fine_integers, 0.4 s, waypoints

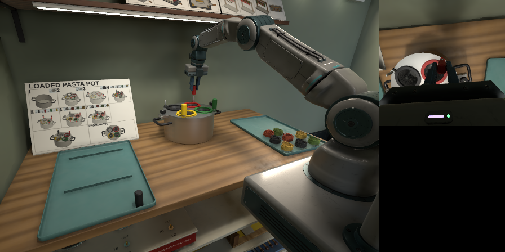R 791 40 1098, 21 0 -98, -1 -100 0, 21. Base. Camera -141 531 1308, 83 -42 -38, -44 -90 2
79117,4016,109759,31203,-129,3299,2072,0,0,0

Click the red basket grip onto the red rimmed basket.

79130,3864,108799,31200,-136,3297,0,2,0,-1
